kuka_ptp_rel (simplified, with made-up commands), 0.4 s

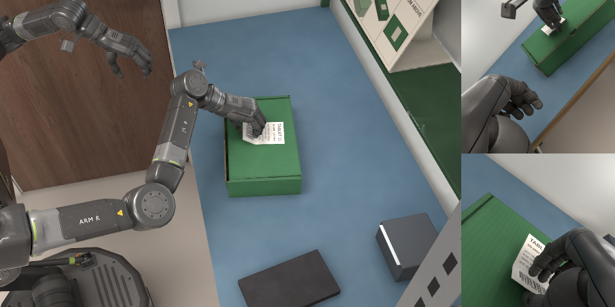R joints 72 0 -56 66 7 -91 67, 668 -19 87, 17 -7 -98, 91 -37 19, 18, tips 15 28 125, 21 61 125, 4 62 125, -12 62 121, -27 64 109. L joints 43 65 -22 126 72 -72 15, 445 248 153, 12 -8 -99, -84 53 -14, 60, tips 15 -9 125, 21 -84 126, 4 -84 125, -13 -85 122, -27 -87 109. Torso joints 231. Base. Camera 313 -782 1036, 23 58 -78, 91 -41 -4

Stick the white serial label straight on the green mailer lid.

R: PTP_REL {A1 6.23, A2 -2.42, A3 2.08, A4 -13.86, A5 13.73, A6 1.38, A7 -5.62}
R: GRIP(27.7)
R: SET_thumb({thumb_x 0.1, thumb_y -4.3, thumb_z -0.8})
R: SET_index({index_x 0.0, index_y 3.7, index_z 0.0})
R: SET_middle({middle_x 0.0, middle_y 3.3, middle_z 0.0})
R: SET_ring({ring_x 0.0, ring_y 4.8, ring_z 0.0})
R: SET_little({little_x 0.1, little_y 3.3, little_z 0.0})
L: PTP_REL {A1 0.18, A2 0.03, A3 0.07, A4 0.04, A5 0.13, A6 -0.12, A7 0.04}
L: GRIP(60.7)
SET_torso({t1 -0.9})
